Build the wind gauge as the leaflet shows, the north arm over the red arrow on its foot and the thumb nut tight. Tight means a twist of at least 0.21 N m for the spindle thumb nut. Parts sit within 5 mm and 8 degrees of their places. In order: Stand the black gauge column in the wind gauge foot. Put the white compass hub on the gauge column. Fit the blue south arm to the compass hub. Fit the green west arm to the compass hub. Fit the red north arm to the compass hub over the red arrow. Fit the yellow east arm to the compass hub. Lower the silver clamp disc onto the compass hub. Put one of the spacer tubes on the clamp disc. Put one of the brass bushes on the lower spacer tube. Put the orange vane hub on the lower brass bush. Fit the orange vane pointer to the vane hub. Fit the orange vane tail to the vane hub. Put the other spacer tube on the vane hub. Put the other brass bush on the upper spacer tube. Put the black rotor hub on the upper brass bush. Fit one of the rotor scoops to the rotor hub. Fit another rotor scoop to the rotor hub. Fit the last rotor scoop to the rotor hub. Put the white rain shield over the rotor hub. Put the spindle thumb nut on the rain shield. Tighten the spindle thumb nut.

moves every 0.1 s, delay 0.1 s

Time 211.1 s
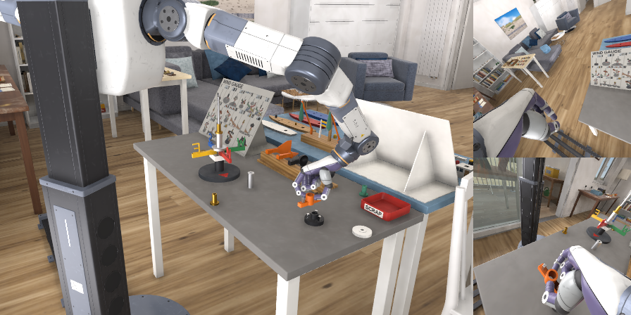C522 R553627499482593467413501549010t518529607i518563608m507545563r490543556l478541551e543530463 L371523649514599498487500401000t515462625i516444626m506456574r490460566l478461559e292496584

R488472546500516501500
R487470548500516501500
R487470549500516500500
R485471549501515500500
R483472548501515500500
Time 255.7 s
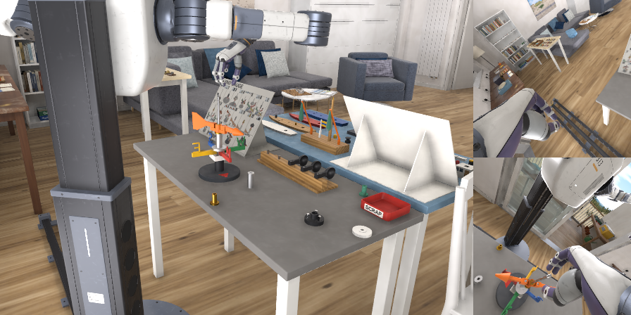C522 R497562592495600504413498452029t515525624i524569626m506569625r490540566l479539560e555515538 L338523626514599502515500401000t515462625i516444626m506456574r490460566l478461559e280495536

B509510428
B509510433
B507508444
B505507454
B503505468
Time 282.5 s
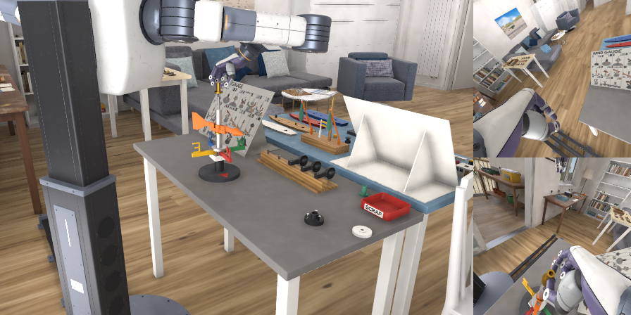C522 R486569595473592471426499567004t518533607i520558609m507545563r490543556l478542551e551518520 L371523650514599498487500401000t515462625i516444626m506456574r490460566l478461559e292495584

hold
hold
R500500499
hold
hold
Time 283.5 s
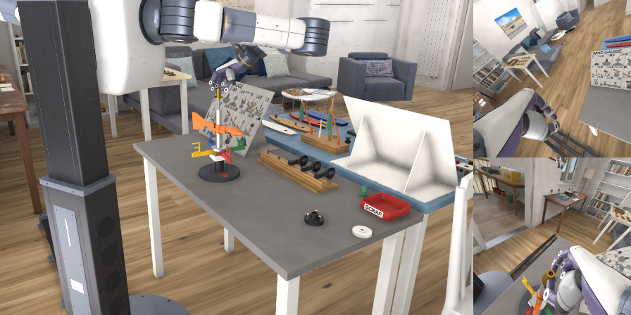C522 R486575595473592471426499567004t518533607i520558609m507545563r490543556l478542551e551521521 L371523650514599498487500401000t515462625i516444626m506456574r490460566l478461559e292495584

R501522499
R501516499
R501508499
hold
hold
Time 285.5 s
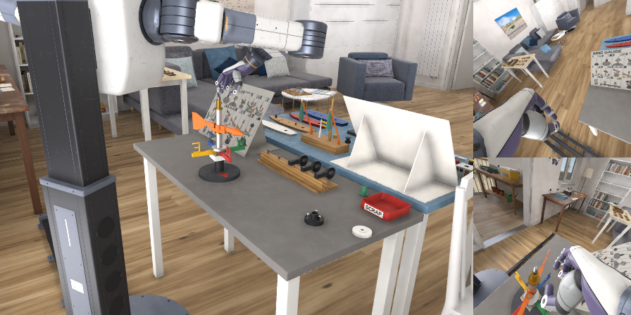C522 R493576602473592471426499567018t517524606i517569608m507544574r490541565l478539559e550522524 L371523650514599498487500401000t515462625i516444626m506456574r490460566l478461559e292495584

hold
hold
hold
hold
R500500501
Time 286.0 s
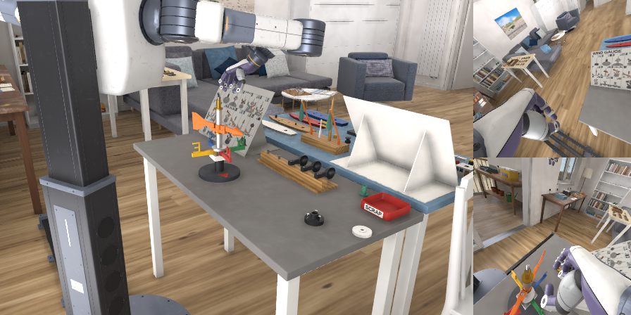C522 R495575604473592471426499567018t517524606i517569608m507544574r490541566l479539560e549521527 L371523650514599498487500401000t515462625i516444626m506456574r490460566l478461559e292495584

Re499509498
Re497521497
Re496526496
Re494528497
Re493527498
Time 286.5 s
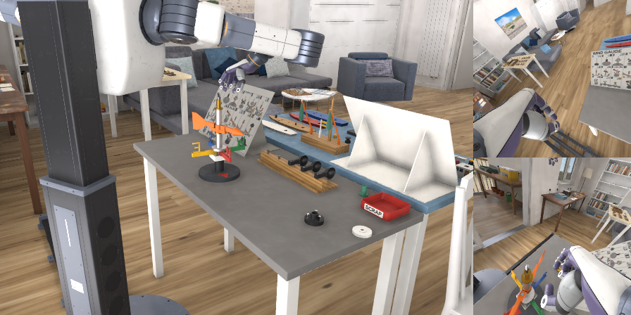C522 R495575605473592471426499567018t517524606i517569608m507544574r490541566l479539560e548528526 L371523650514599498487500401000t515462625i516444626m506456574r490460566l478461559e292495584

Re492527498
Re490528499
Re488528500
Re487528501
Re486527502
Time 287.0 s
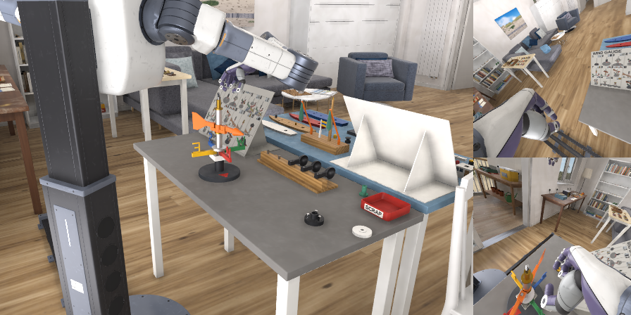C522 R495575605473592471426499567018t517524606i517569608m507544574r490541566l479539560e543542525 L371523650514599498487500401000t515462625i516444626m506456574r490460566l478461559e292495584

Re484528503
hold
R500500500500500500500e494509501
hold
hold
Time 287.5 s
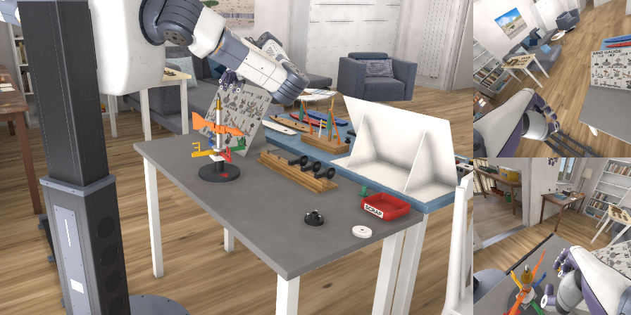C522 R495575605472592472426499568018t517524606i517569608m507544574r490541566l479539560e538552526 L371523650514599498487500401000t515462625i516444626m506456574r490460566l478461559e292495584

hold
R508500489t498492501i499508500
R517500476500501500500
R526502462500502499500t499494500
R529504455500503499500
R531508451500503500500i500501500
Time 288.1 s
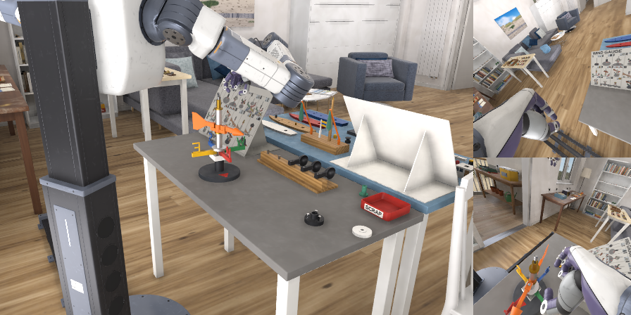C522 R501576596473592472427499568029t516517607i516577608m507544574r490541566l479539560e541552517 L371523650514599498487500401000t515462625i516444626m506456574r490460566l478461559e292495584

R530512451500503500500
R528517455500502500500
R528521456500502499500
R529526458500502499500
R529529458500502499500
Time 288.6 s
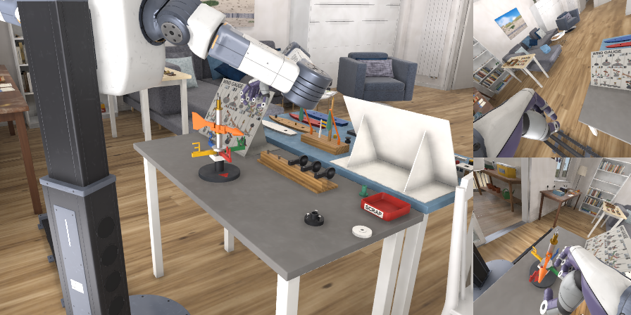C522 R516583572472592474431499572029t516516607i516578608m507544574r490541566l479539560e545545489 L371523650514599498487500401000t515462625i516444626m506456574r490460566l478461559e292495584

R527530460500502500500
R525530462500502500500e500476470
R524530462500502499500e500476475
R524531461500502499500
R525531461500502499500
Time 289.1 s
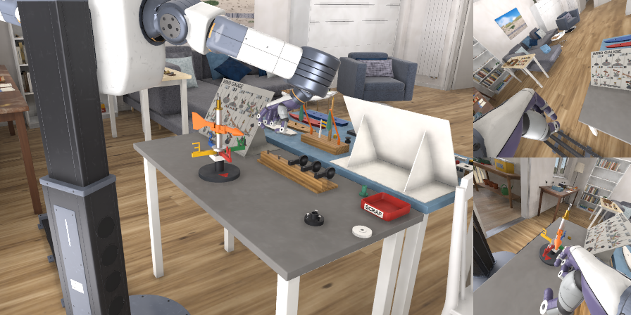C522 R530598552472593476434500575029t516516607i516578608m507544574r490541566l479539560e545534471 L371523650514599498487500401000t515462625i516444626m506456574r490460566l478461559e292495584

R526532460500502499500
R525532462500502499500
R524532463500502499500
R524533462500502499500
R524533462500502499500
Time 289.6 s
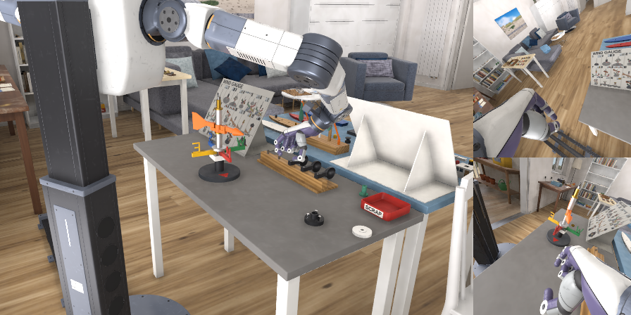C522 R543614532472593477436500577029t516516607i516578608m507544574r490541566l479539560e544529464 L371523650514599498487500401000t515462625i516444626m506456574r490460566l478461559e292495584

R525534461500502499500
R525533461500502499500
R524531461500502499500
R522528466500502500500
R517521475
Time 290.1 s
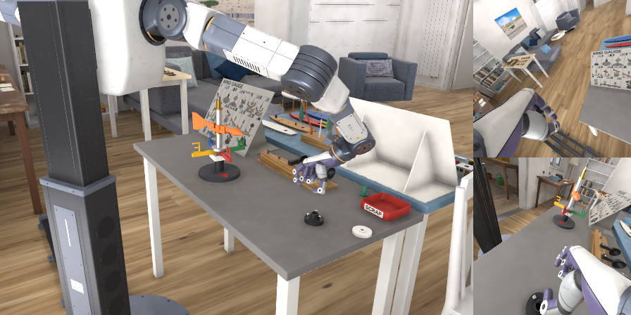C522 R556631512472594479440500580029t516516607i516578608m507544574r490541566l479539560e541536462 L371523650514599498487500401000t515462625i516444626m506456574r490460566l478461559e292495584

R512514483500501499500
R506507491
hold
hold
hold
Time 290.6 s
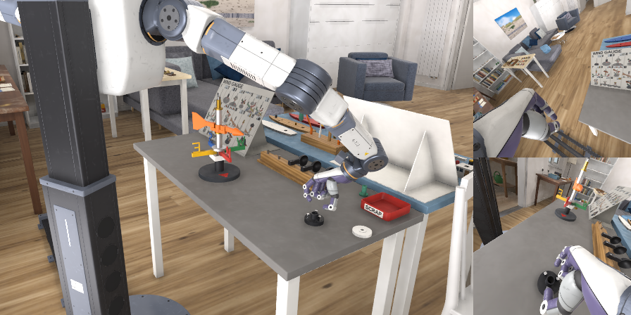C522 R561638504472594480441500581029t516516607i516578608m507544574r490541566l479539560e539542464 L371523650514599498487500401000t515462625i516444626m506456574r490460566l478461559e292495584

hold
hold
hold
R501512501
R501524501500499500500
R501528502
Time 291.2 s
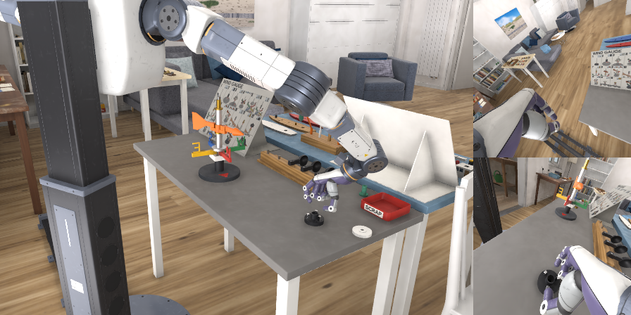C522 R561641504472594480441500581029t516516607i516578608m507544574r490541566l479539560e539544465 L371523650514599498487500401000t515462625i516444626m506456574r490460566l478461559e292495584

R501522501
R500513500
R500504500
hold
hold
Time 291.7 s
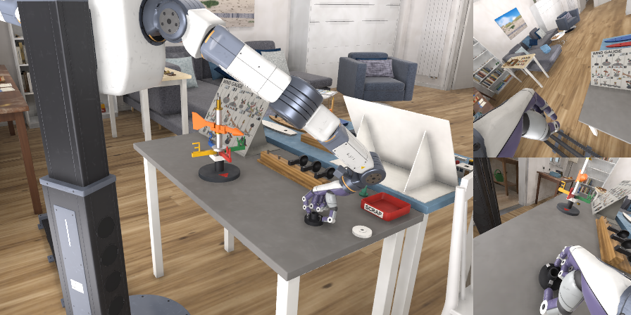C522 R561648505473594479440500580029t516516607i516578608m507544574r490541566l479539560e536553471 L371523650514599498487500401000t515462625i516444626m506456574r490460566l478461559e292495584

hold
Rt501505500i501495500
hold
Ri500495500
Rt500503500i500495500
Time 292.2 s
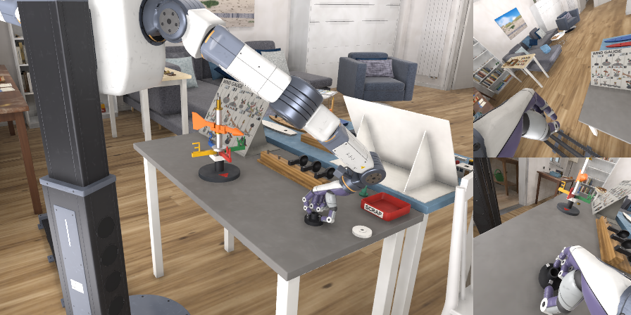C522 R561648505473594479440500580023t517521607i517574608m507544574r490541566l479539560e536553471 L371523650514599498487500401000t515462625i516444626m506456574r490460566l478461559e292495584

Ri500495500
Ri501495500
Rt500497500i500499500
Rt500500499i500498499l500500499
Rt500505498i501495497m500500497r500500497l500500497
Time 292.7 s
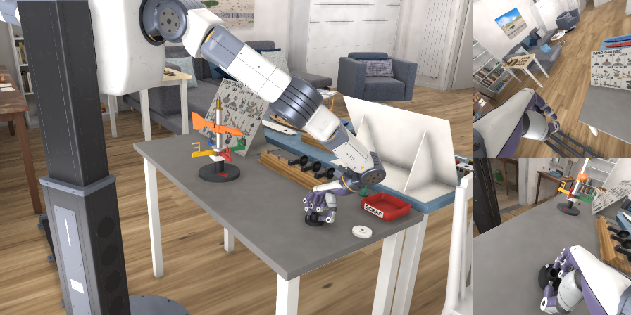C522 R561648505473594479440500580021t517521607i517569608m507544574r490541566l479539560e536553471 L371523650514599498487500401000t515462625i516444626m506456574r490460566l478461559e292495584

Rt500507498i501493497
Rm500500497r500500497l501500497
Rt501507499i501492498m500500497r500500497l501501497
Rt501507498m500500497
Rm500500497r500500497l500500498
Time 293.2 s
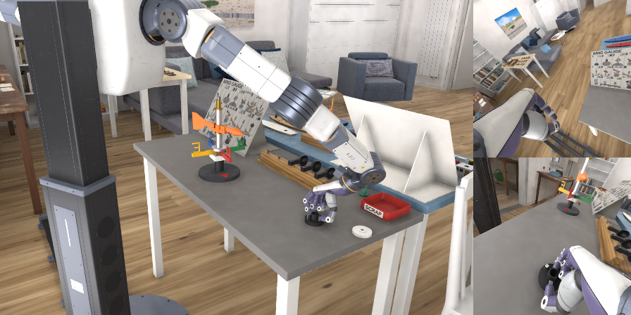C522 R561648504473594479440500580018t517523607i517568607m507544569r490541561l479540555e536553471 L371523650514599498487500401000t515462625i516444626m506456574r490460566l478461559e292495584

Ri501491497m500500497r500501497l500500498
R500499500
R500491500m500500497r500501497l500501498
R500483500
R500479499e507480488
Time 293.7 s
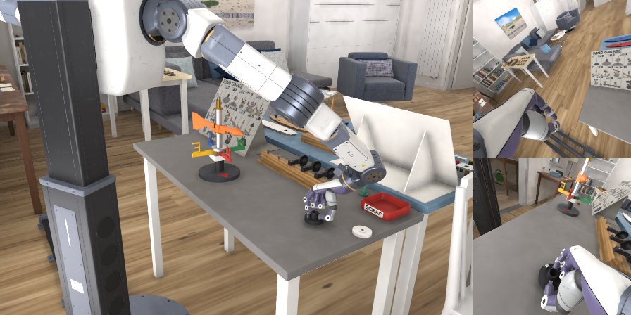C522 R561646505473594479440500580017t517524607i517568608m507544565r490542557l479540552e537552470 L371523650514599498487500401000t515462625i516444626m506456574r490460566l478461559e292495584

R500481499m500501498r500501499l500501499e506481490
R500489500e504488495
R500496501
hold
hold
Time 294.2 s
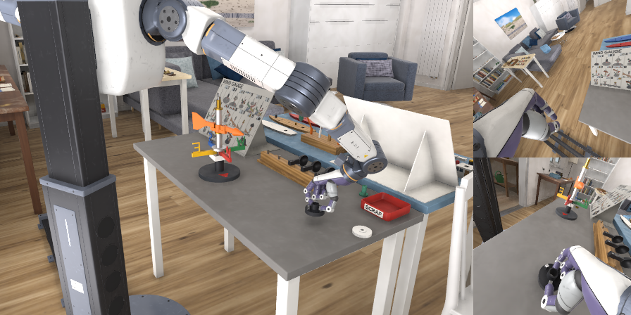C522 R561640504473594479440500580018t517524607i517568608m507545563r490542556l478541551e539544466 L371523650514599498487500401000t515462625i516444626m506456574r490460566l478461559e292495584

hold
R496487503
R491475509
R482469520
R473470529500501501500
R469470534500502501500
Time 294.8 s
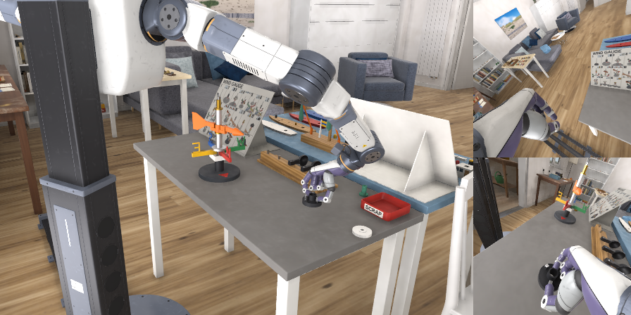C522 R558632508473594479440501580018t517524607i517568608m507545563r490542556l478541551e541536462 L371523650514599498487500401000t515462625i516444626m506456574r490460566l478461559e292495584

R470470536
R470470536500502501500
R471470536
R471471536500502501500
R472471536
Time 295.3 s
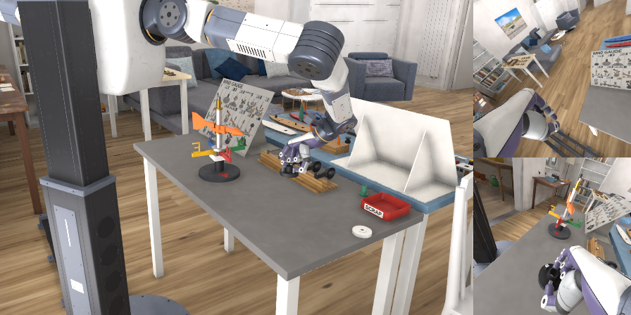C522 R542617526472594479442501582018t517524607i517568608m507545563r490542556l478541551e544522462 L371523650514599498487500401000t515462625i516444626m506456574r490460566l478461559e292495584

R471471536500502500500
R471471535
R470469537
R470468537501502501500
R470469537
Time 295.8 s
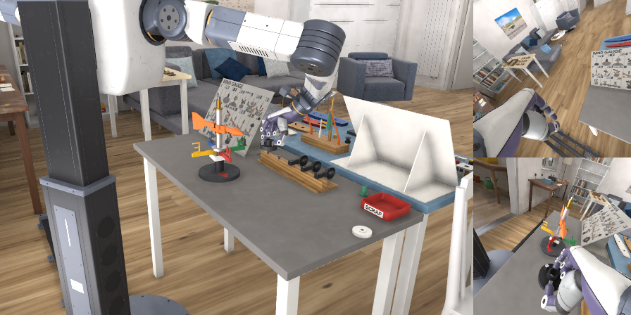C522 R527602545472594479444501583018t517524607i517568608m507545563r490542556l478541551e545523464 L371523650514599498487500401000t515462625i516444626m506456574r490460566l478461559e292495584

R469470537500502501500
R469470537
R470470535500502501500e501526526
R470470535e502524532
R470471536
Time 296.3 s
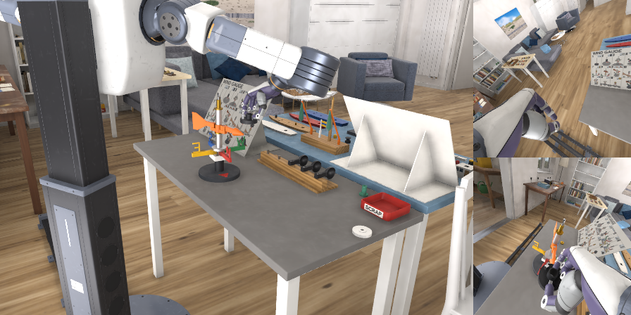C522 R511586563470593481447500585018t517524607i517568608m507545563r490542556l478541551e545536473 L371523650514599498487500401000t515462625i516444626m506456574r490460566l478461559e292495584

R470470536500501500500
R471470534500502500500
R470469535
R470471534500502500500
R471478532
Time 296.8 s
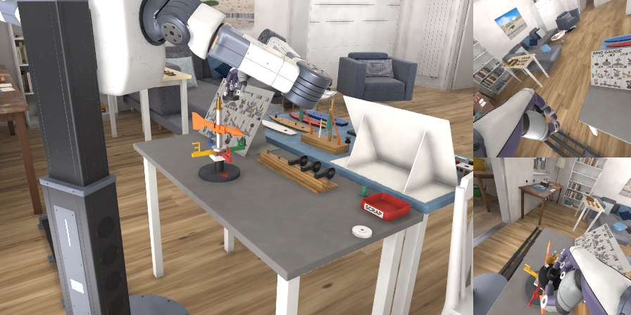C522 R496570581469593481449501586018t517524607i517568608m507545563r490542556l478541551e545547495 L371523650514599498487500401000t515462625i516444626m506456574r490460566l478461559e292496584

R475489527
R485503517500501501500
R495512507
R500511500
hold
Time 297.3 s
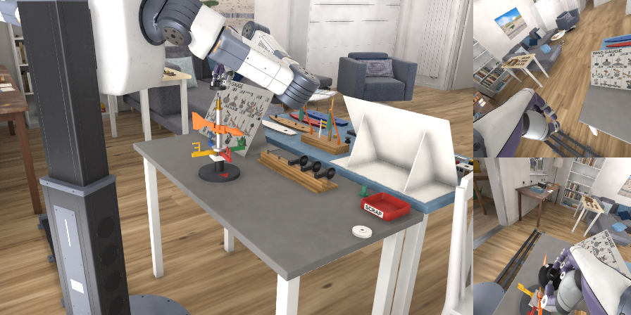C522 R486567593469593481450501587018t517524607i517568608m507545563r490542556l478541551e542552510 L371523650514599498487500401000t515462625i516444626m506456574r490460566l478461559e292495584

hold
hold
hold
hold
R501500500
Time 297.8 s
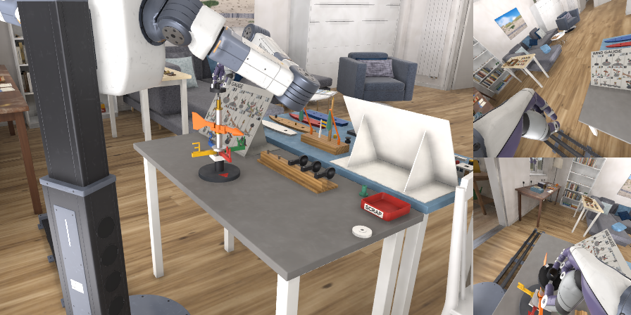C522 R486568593468593482450500587018t517524607i517568608m507545563r490542556l478541551e542552510 L371523650514599498487500401000t515462625i516444626m506456574r490460566l478461559e292495584

hold
hold
hold
R501506501501500499500
R502512502t499506498i502490496
R501515502501500499500
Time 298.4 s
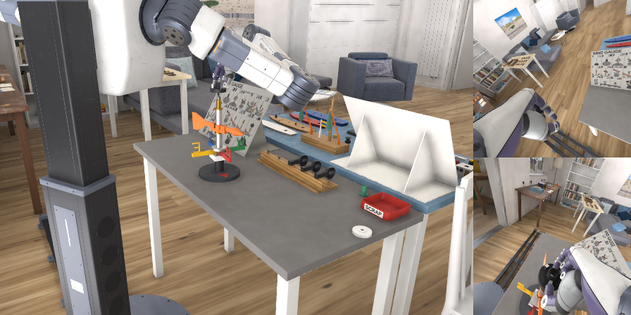C522 R486569593469593482450500587018t517524607i517568608m507545563r490542556l478541551e542552509 L371523650514599498487500401000t515462625i516444626m506456574r490460566l478461559e292495584

R500514501
R499509500
R500504500
R500500500
hold
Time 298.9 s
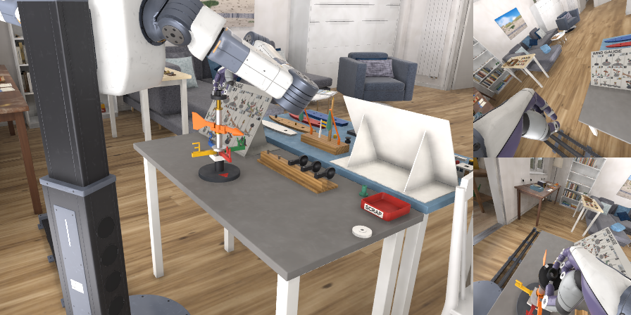C522 R487574593470594483450500587018t516524607i517568608m507545563r490542556l478541551e541554508 L371523650514599498487500401000t515462625i516444626m506456574r490460566l478461559e292495584

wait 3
R499501499499500500500
R499501498498500500500
R499501499
R499501500
R499502500
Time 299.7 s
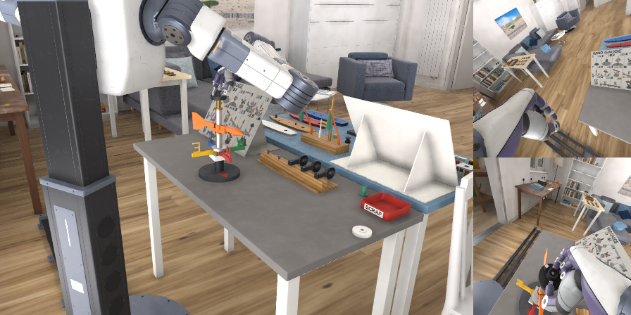C522 R487575593470593481450501587018t516524607i517568608m507545563r490542556l478541551e541554508 L371523650514599498487500401000t515462625i516444626m506456574r490460566l478461559e292495584

R500503500
R500504500
R500504500
hold
hold
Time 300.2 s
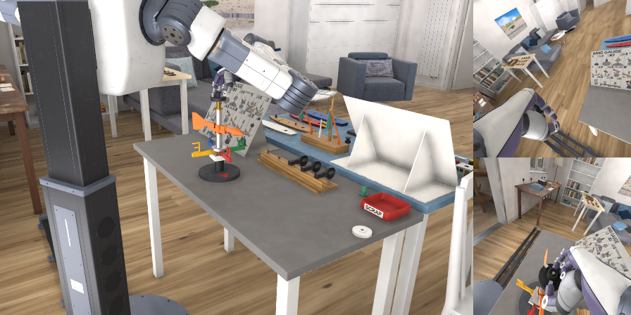C522 R486576593470593481450501587018t516524607i518568608m507545563r490542556l478541551e541554508 L371523650514599498487500401000t515462625i516444626m506456574r490460566l478461559e292495584

hold
hold
hold
R500511500t501506497i501491496
R500519499
R501519499
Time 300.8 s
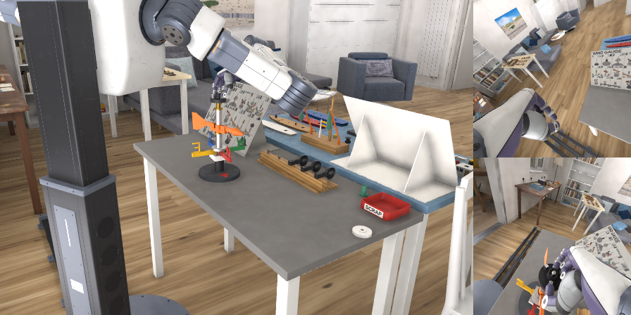C522 R486579593470593481450501587018t516524607i517568608m507545563r490542556l478541551e540555508 L371523650514599498487500401000t515462625i516444626m506456574r490460566l478461559e292495584

R501513500
R500507500
hold
hold
hold
Rt500503499i501495499
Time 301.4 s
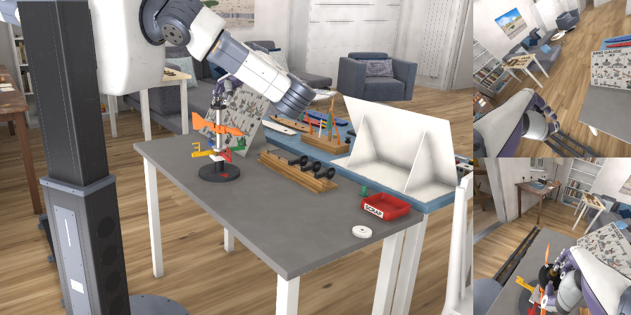C522 R486583593470593481450501587018t517524607i517568608m507545563r490542556l478541551e539557506 L371523650514599498487500401000t515462625i516444626m506456574r490460566l478461559e292495584

Rt499500500i500499500
Rt500498500i500502500
Rt499495501i499504500
Rt499491501i499510499m500499503r500499502l500499501
Rt499493500m500499506r500497503l501497503
Rt500497499i500505499r500498506l501498505
Ri500501500m500500506r500499504
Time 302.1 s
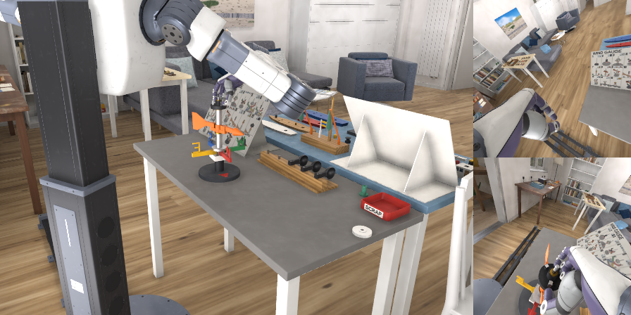C522 R486583593470593481450501587030t516515608i516577607m507544565r490541558l478540552e539557506 L371523650514599498487500401000t515462625i516444626m506456574r490460566l478461559e292495584

R502495500m500500506r500500503l500500502
R504485502r500500502l500500502
R512480506r500500502
R522483512r500500502l500500502
R526489514r500500502l500500502
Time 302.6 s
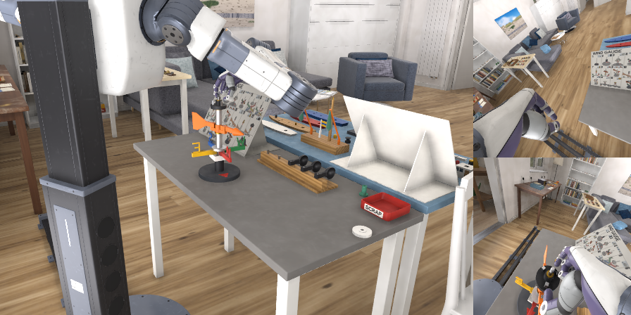C522 R488578594470593481450501587030t516516607i516578607m507544573r490540563l479539557e540555508 L371523650514599498487500401000t515462625i516444626m506456574r490460566l478461559e292495584

R522494512m500500501r500500502
R513497507
R505498503
R501499501
hold
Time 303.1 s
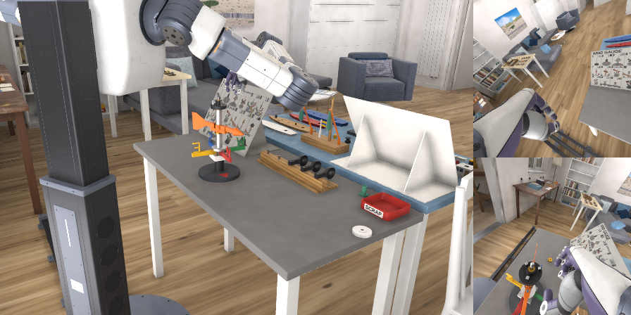C522 R497575599469593481450501587030t516516607i516578607m507544574r490540566l478539559e541553511 L371523650514599498487500401000t515462625i516444626m506456574r490460566l478461559e292495584

hold
R510510499501500498500
R520519498502499497500
R532528497502499496500
R538532497503499495500
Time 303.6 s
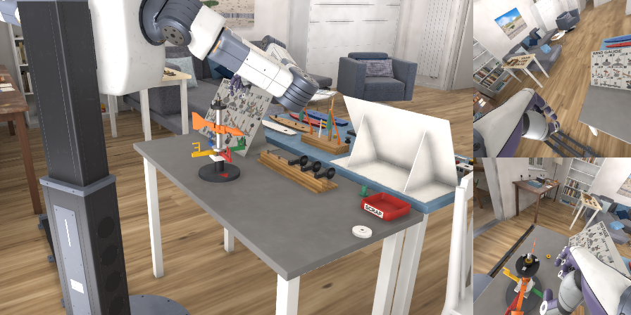C522 R503580598472595483450501586030t516516607i516578607m507544574r490540566l478539559e542553509 L371523650514599498487500401000t515462625i516444626m506456574r490460566l478461559e292495584

R542536497504499494500
R541535498504499494500
R540535498504499494500
R540534497504500494500
R541534496504500494500
